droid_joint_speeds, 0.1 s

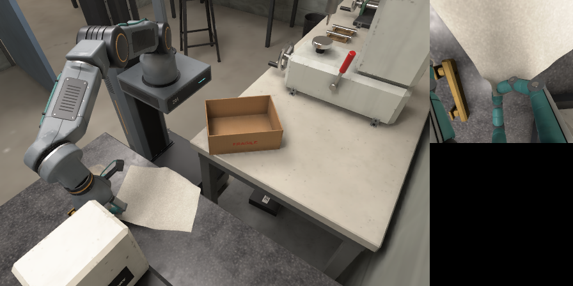R joints 59 61 47 -19 90 -56, 422 -545 122, 8 12 -99, 85 -52 0, 70, tips 0 -115 124, 6 -2 131, -7 -4 130. Torso joints 496. Camera 866 -655 771, -43 53 -73, 80 60 -3

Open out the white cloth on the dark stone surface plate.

[0.10, -0.06, 0.17, 0.08, -0.15, 0.21, 0.50, 0.000, 0.000, 0.000, 0.000, 0.000, 0.000, 0.000, 0.000, 0.000, 0.000]
